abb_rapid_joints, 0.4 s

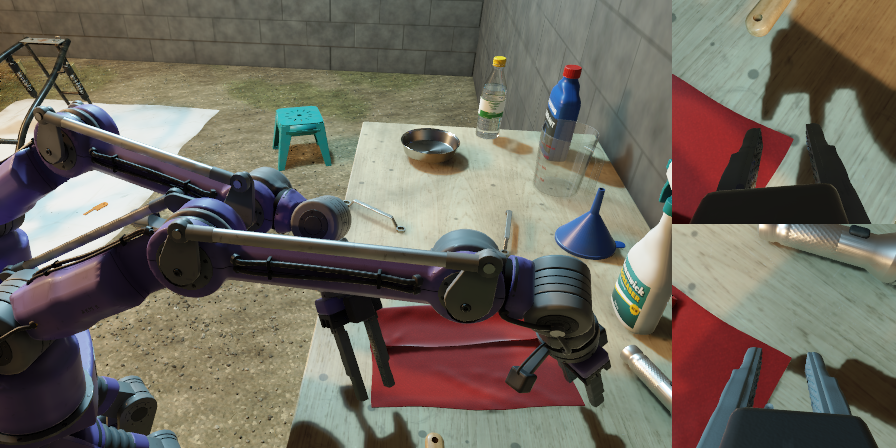R joints 49 55 83 25 63 -43, 538 -726 40, 46 -10 -88, -20 -98 0, 34. L joints -59 51 93 18 58 -44, 309 -549 38, -6 -59 -81, -100 9 1, 34. Torso joints 274. Camera -27 -906 648, 50 66 -57, 80 -60 0
T_ROB_R: MoveAbsJ [49.2,55.1,83.2,25.3,62.9,-43.4], vmax, fine, tool0;
T_ROB_R: g_MoveTo 34.1;
T_ROB_L: MoveAbsJ [-58.8,51.4,92.7,17.7,57.9,-44.3], vmax, fine, tool0;
T_ROB_L: g_MoveTo 33.8;
Set_torso [273.6];

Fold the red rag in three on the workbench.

T_ROB_R: MoveAbsJ [48.7,56.4,86.6,25.1,62.7,-42.9], vmax, fine, tool0;
T_ROB_R: g_MoveTo 26.1;
T_ROB_L: MoveAbsJ [-58.7,53.5,95.2,17.2,58.1,-44.1], vmax, fine, tool0;
T_ROB_L: g_MoveTo 25.8;
